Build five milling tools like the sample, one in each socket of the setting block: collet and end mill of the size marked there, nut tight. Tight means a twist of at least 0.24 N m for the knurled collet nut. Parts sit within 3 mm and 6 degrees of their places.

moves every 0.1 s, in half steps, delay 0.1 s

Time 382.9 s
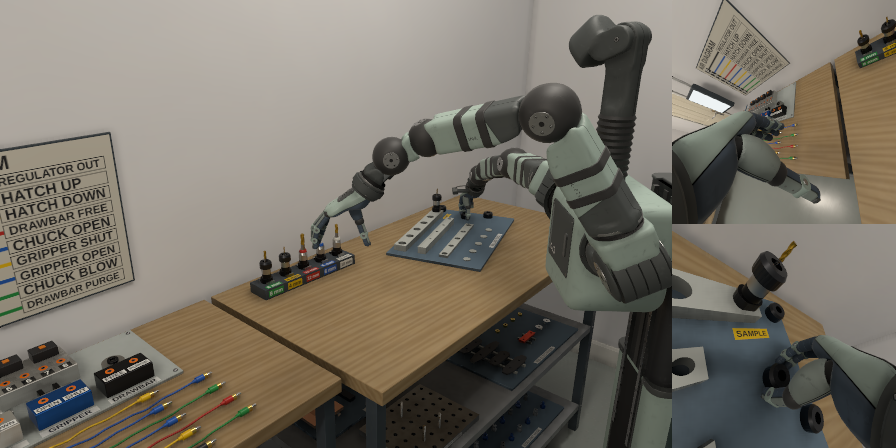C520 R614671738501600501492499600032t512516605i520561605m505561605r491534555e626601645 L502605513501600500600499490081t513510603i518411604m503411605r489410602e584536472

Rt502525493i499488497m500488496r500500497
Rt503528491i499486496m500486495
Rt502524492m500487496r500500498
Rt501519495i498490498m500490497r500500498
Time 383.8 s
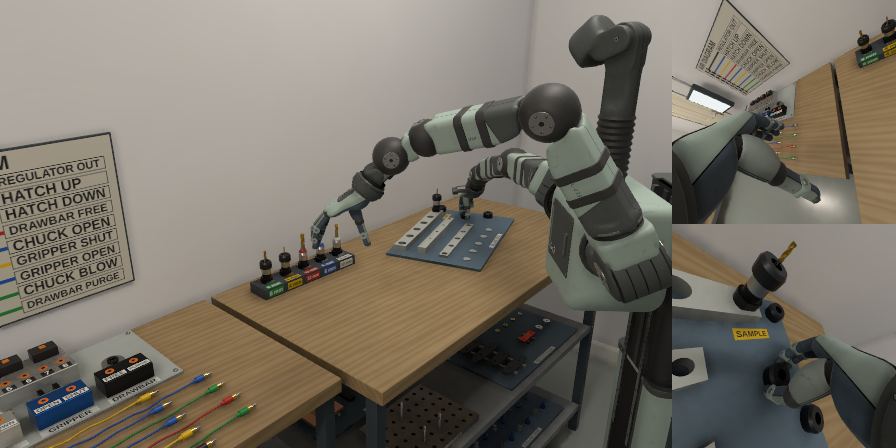C520 R614671739501600501492499600028t512518605i520559606m505560605r491534550e626601645 L502605513501600500600499490081t513510603i518411604m503411605r489410602e584536472

Rt500503500r500500503
Rt501508499i500497499m500496499
Rt501512497i500494499m500494498r500500499
Rt501512497r500500498
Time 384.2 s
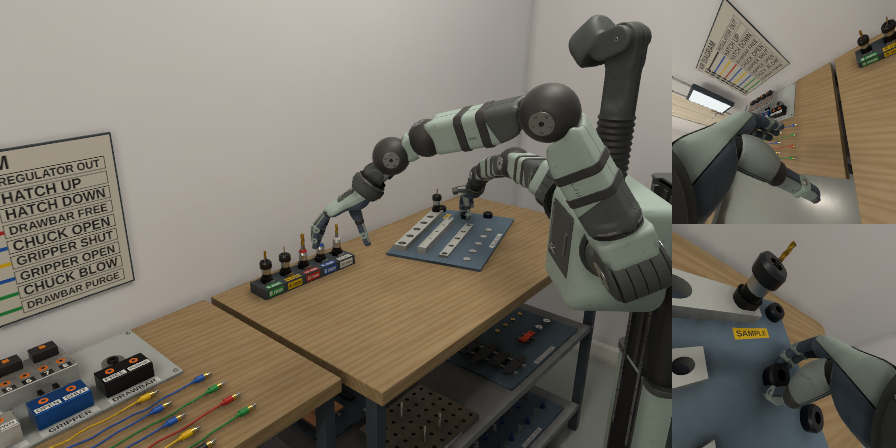C520 R614671738501600501492499600029t513518605i520560605m505560605r491534552e626600645 L502605513501600500600499490081t513510603i518411604m503411605r489410602e584536472

Rt500510498i499495499
R502480494t500509498r500500498
R500462493i499496499r500501498
R492454487500492500500r500501498
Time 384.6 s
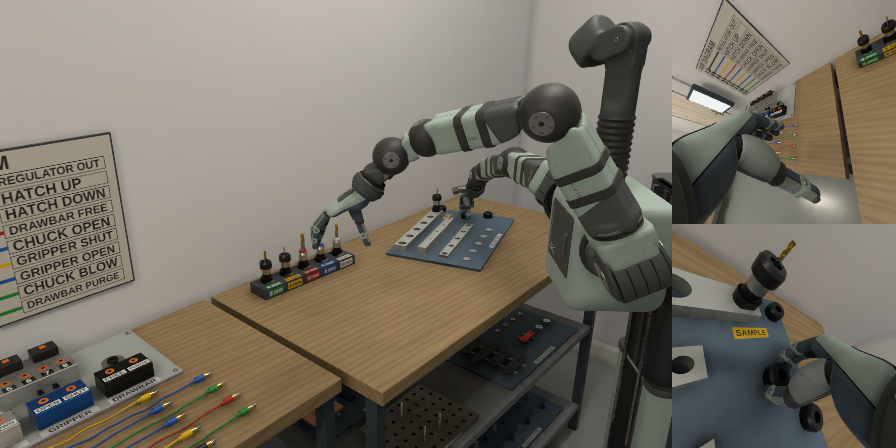C520 R614671738501600501492499600028t513519604i520559605m505559605r491534550e626599645 L502605513501600500600499490081t513510603i518411604m503411605r489410602e584536472

R487456480500482500500m500495499r500501498
R485458476500478500500
R474454466500466500500
R454446446500442500500e496430483
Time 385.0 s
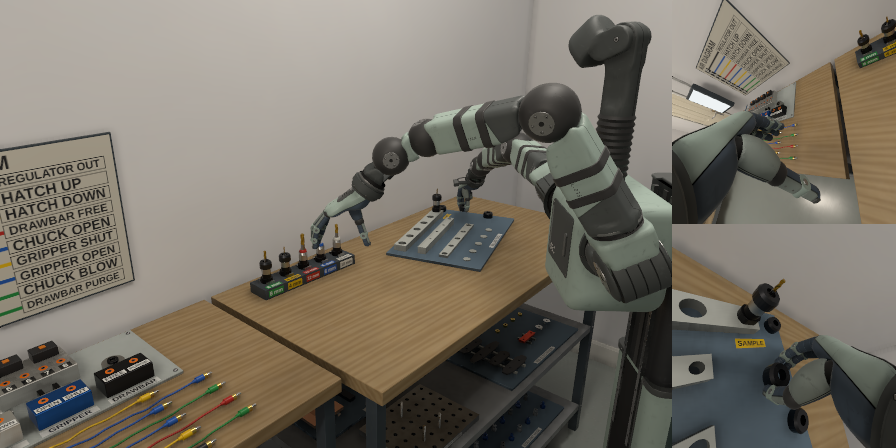C520 R611662736501600501482499598028t513519604i520559605m505559605r491536547e627588644 L502605513501600500600499490081t513510603i518411604m503411605r489410602e584536471

R438438426501422503500e483434482
R429434415499412502500e482452484
R422434414497408501500t501508498
R420436417499406502500
